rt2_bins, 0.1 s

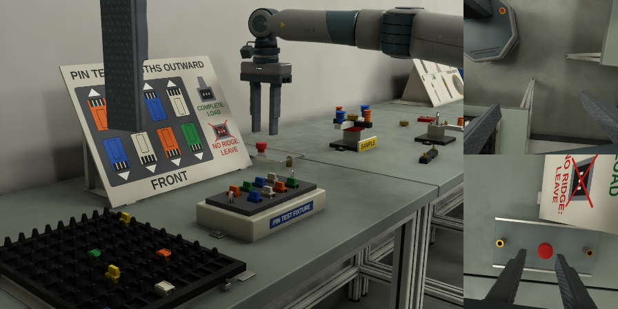R 695 -587 74, -1 1 -100, 96 -28 -1, 46. L 369 435 286, 0 0 -100, 0 100 0, 128. Base. Camera 146 641 344, 45 -86 -24, -89 -46 0

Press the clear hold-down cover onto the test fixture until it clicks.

0 128 128 128 128 128 128 163 128 128 128 128 128 128 0 128 128 128
